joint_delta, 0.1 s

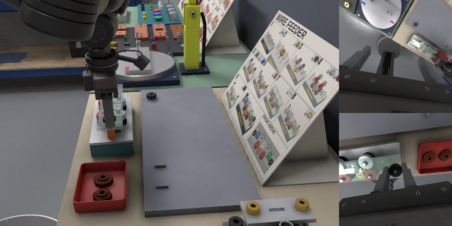R joints 64 61 -84 130 -85 -21 -12, 346 -365 98, 1 -1 -100, -19 -98 0, 29. L joints 141 -4 -119 96 -51 48 -167, 457 -10 447, 0 0 -100, 0 -100 0, 110. Torso joints 864. Camera 196 -1110 504, 33 82 -47, 93 -38 -2

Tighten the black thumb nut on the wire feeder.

R499503500501504498712497
